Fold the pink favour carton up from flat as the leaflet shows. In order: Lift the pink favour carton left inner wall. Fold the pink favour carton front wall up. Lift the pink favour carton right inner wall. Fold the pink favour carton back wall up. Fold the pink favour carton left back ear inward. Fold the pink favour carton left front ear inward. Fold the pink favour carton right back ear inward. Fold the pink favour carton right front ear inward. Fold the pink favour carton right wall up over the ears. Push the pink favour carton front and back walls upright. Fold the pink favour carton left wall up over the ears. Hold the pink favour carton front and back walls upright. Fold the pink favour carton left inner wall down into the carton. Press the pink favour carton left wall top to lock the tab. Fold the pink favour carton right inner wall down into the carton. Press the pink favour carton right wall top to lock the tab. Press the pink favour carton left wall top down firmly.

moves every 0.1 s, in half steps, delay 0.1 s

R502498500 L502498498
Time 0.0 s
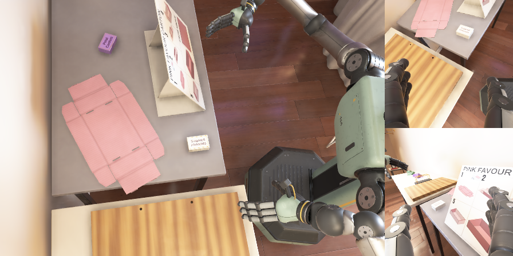C567 R555763451449507414414501551126t500425645i523574647m500574647r477574647e657793497 L576763307445574539576524561126t500576645i523426647m500426647r477426647e657731220

R502496500 L502496500
R502488498e498490500 L502488500e500488500
R502478498e500480500 L502478500e498480500
R502470498e500468500 L502470498e498470500
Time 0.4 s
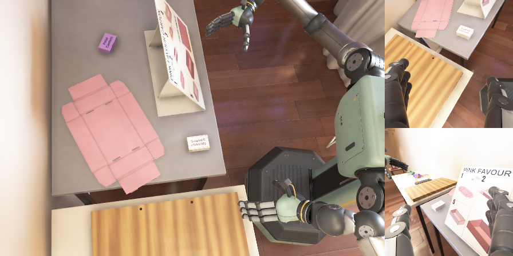C567 R555760451449507414414501551126t500425645i523574647m500574647r477574647e657791497 L576760307445574539576524561126t500576645i523426647m500426647r477426647e657728220

R504462500e500462500 L504464498e500462500
R504452500e496458500 L504454500e502454502
R502452500e496458500 L502450500e502452502
R502452498e496456500 L502452498e502452502
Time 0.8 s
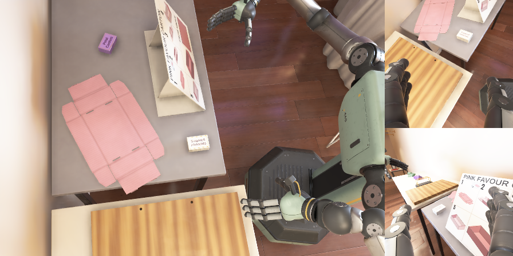C567 R555750451449507414414501551126t500425645i523574647m500574647r477574647e657782497 L576750307445574539576524561126t500576645i523426647m500426647r477426647e657719220

R502452498e498456500 L502454498e502454500
R502456498e498458500 L502456500e500456500
R502460500e500460500 L502460500e498458500
R502460500e500460500 L502460498e500460500
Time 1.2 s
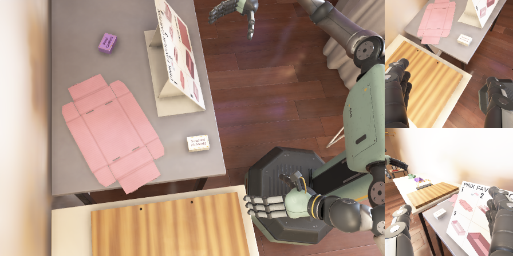C567 R555741451449507414414501551126t500425645i523574647m500574647r477574647e656773497 L576741307445574539576524561126t500576645i523426647m500426647r477426647e658710221

R502458500e498460500 L502460498e500460500
R502460498e498460500 L502462498e500460500
R502458498e498460500 L502460500e500458500
R504458498e500460500 L504458500e500458500
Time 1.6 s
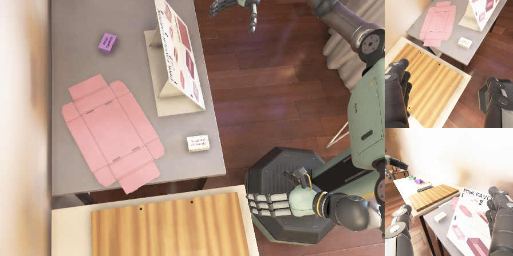C567 R555734451449507414414501551126t500425645i523574647m500574647r477574647e656764497 L576733307445574539576524561126t500576645i523426647m500426647r477426647e658701221

R504460500e500460500 L504460498e498460500
R502460500e500460500 L502460498e498460500
R502460500e498460500 L502462500e500460500
R502460498e498460500 L502460500e500458500
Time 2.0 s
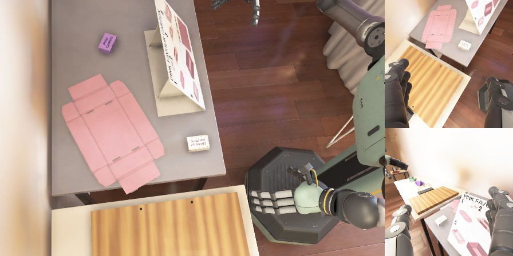C567 R555725451449507414414501551126t500425645i523574647m500574647r477574647e656755497 L576725307445574539576524561126t500576645i523426647m500426647r477426647e658693220

R502458498e498460500 L502458498e500458500
R502460498e498460500 L502458498e500460500
R504460500e498460500 L504462498e500460500
R504458500e498458500 L504460500e500458500
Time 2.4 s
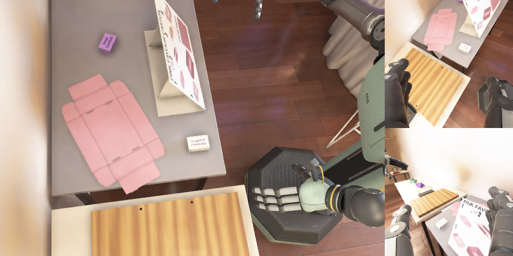C567 R555715451449507414414501551126t500425645i523574647m500574647r477574647e656747497 L576715307445574539576524561126t500576645i523426647m500426647r477426647e658684220

R502458500e498458500 L502458500e498458500
R502458498e498460500 L502458498e498458500
R502460498e500460500 L502460498e500460500
R502468498e502464500 L502468500e498466500
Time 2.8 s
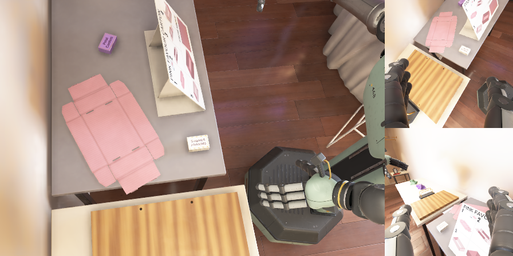C567 R555707451449507414414501551126t500425645i523574647m500574647r477574647e657738497 L576707307445574539576524561126t500576645i523426647m500426647r477426647e658675220

R504476500e502470498 L502478500e496474498
R504486500e500484498 L504488498
hold
hold
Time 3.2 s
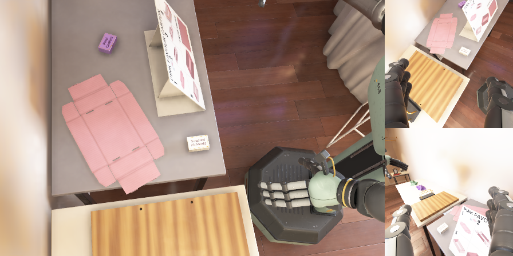C567 R555705451449507414414501551126t500425645i523574647m500574647r477574647e657734497 L576705307445574539576524561126t500576645i523426647m500426647r477426647e657673220

hold
L502496500
hold
R504502492504496504500t500503500i500497500m500497500r500497500 L502498498514482490500t500496500i500504500m500504500r500504500
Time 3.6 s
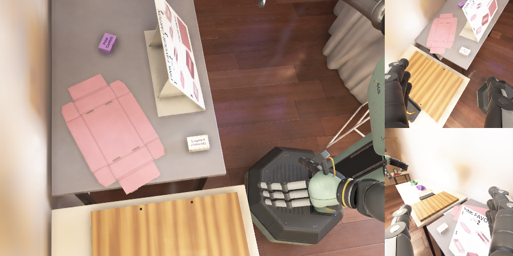C567 R555705451449507414414501551126t500425645i523574647m500574647r477574647e657734497 L576705307445574539576524561126t500576645i523426647m500426647r477426647e657672220

R508508480510490512500t500506502i500497501m500497501r500497501 L502498498539450475500t500494502i500504501m500504501r500504501
R511512472512486516500t500501500i500499500m500499500r500499500 L502498498557426463500t500499500i500501500m500501500r500501500
R511516468514484518500t500502500i500498500m500498500r500498500 L504498500563420457500t500498500i500502500m500502500r500502500
R511516468516484518500t500503499i500496499m500496499r500496499 L504498500561420457500t500497499i500504499m500504499r500504499
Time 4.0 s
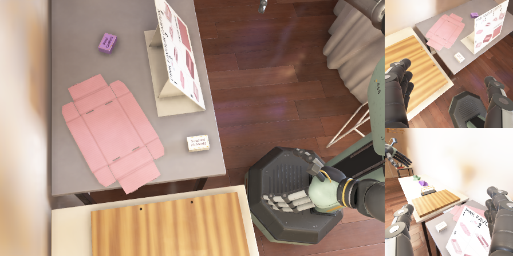C567 R557708445458510410410486541124t500428646i523570647m500570647r477570647e656733498 L576705307445574540531474591124t500572646i523430647m500430647r477430647e657673220

R513514468516484518500 L502498498561418457500i500504500m500504500r500504500
R513514470514484516500t500505499i500495499m500495499r500495499e490476508 L502498498563418457500t500495500i500504500m500504500r500504500
R513514468514482516500t500506500i500495500m500495500r500495500e496466512 L504498500563418457500t500497500i500505500m500505500r500505500
R511514468514484518500t500505500i500495500m500495500r500495500e494468512 L504498500563418457500t500494500i500508500m500508500r500508500
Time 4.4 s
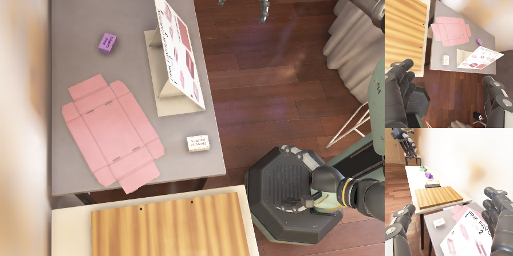C567 R559712439467515407408472529113t500434645i523564646m500564646r477564646e654727499 L576704307445574539471440574114t500567645i523435647m500435647r477435647e657672220

R513514468514484518500t500507500i500495500m500495500r500495500 L502500498563420457500t500492500i500504500m500504500r500504500
R513514470514484518500t500509499i500495500m500495500r500495500 L502500498561420459500t500491500i500504500m500504500r500504500
R511514468516484518500i500495500m500495500r500495500 L502498498561418457500t500492500i500504500m500504500r500504500
R511516468516484516500t500507499i500494500m500494500r500494500 L504498500563418457500t500493500i500508500m500508500r500508500
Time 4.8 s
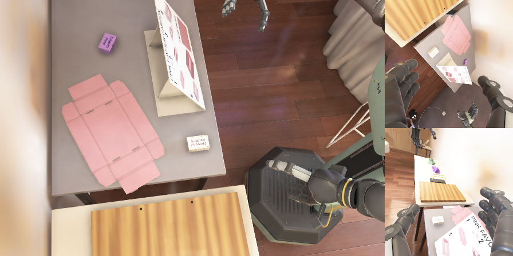C567 R561716432476522405411456512097t500443645i523558646m500558646r477558646e651723500 L576705307445574539420440500097t500557646i523442647m500442647r477442647e657671220

R513514468516484518500t500506500i500494500m500494500r500494500 L504498500563420457500t500493499i500504500m500504500r500504500
R513514468514484518500t500506500i500493500m500493500r500493500e482482500 L502498498561420459500t500494499i500506500m500506500r500506500
R513514468514484516500t500506500i500494500m500494500r500494500e482476502 L502498498561420457500t500494500
R513514470514484516500t500506500i500494500m500494500r500494500e480480500 L496506498553438465500t500494500i500507500m500507500r500507500
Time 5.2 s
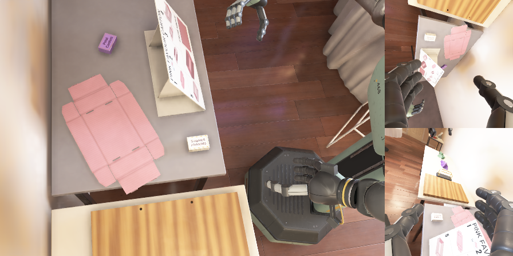C567 R563719426484529406416446498085t500449645i523551646m500551646r477551646e648720500 L576705307445574539424476439086t500551645i523448647m500448647r477448647e657671220

R513514470516484518500t500507500i500494500m500494500r500494500e478482498 L482516494536472481500t500494500
R511514468516484518500t500507500i500494500m500494500r500494500e478484496 L470534485528496489500t500493500i500507500m500507500r500507500
R509514466514484518500t500507500i500494500m500494500r500494500e478484496 L460558475530500489500t500494500
R511516464514484516500t500507500i500493500m500493500r500493500e476486494 L461580473532498485500t500494500i500507500m500507500r500507500e462666501
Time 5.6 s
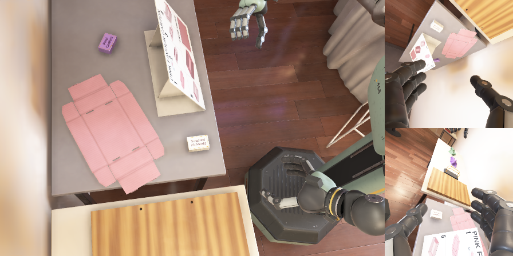C567 R565724418491539408427435480069t500456645i523543646m500543646r477543646e643716500 L568714304451569553431507428071t500544645i523456647m500456647r477456647e651693218

R511514466516484516500t500506500e476484494 L470592475530494483500t500494500e488644514
R513514470516484518500t500507500i500493500m500493500r500493500e476486494 L482600480528490479500t500494500i500505500m500505500r500505500e516600514
R517514472514484518500t500504500e478488494 L492604488524488476500i500505500m500505500r500505500e530568511
R517512472514484518500t500505500i500493500m500493500r500493500e478484494 L500602500521490474500t500495500i500505500m500505500r500505500e522550510
